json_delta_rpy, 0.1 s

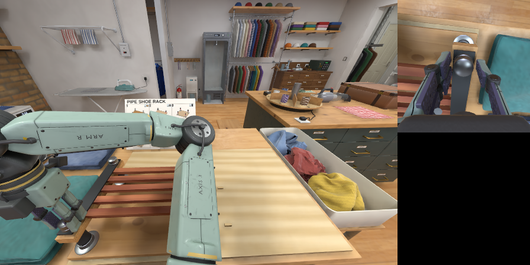R 498 231 159, -1 1 -100, 17 99 0, 40. Base. Camera 242 -28 510, 81 -26 -52, -31 -95 0

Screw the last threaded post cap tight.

{"arm": {"position": {"x": 0.3, "y": 0.0, "z": -0.7}, "rotation": {"roll": -0.1, "pitch": 0.0, "yaw": 12.5}}}
